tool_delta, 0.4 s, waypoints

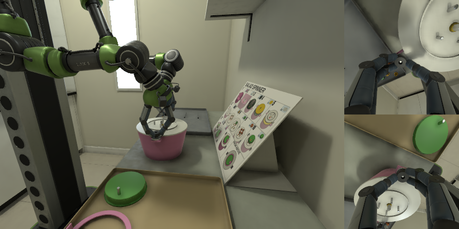R -51 201 471, -6 100 -2, -94 -7 -34, 15, tips 0 -16 144, 12 16 145, -12 17 146. L -32 202 700, 4 100 3, -72 5 -69, 15, tips 0 16 144, 12 -17 146, -12 -15 145. Base. Camera 336, 0 29 96, 100 1 0

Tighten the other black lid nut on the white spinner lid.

R500499499502499523486t500517492i500486495m500485494 L499501499499501523486t500480491i500518493m500515494 B500500500
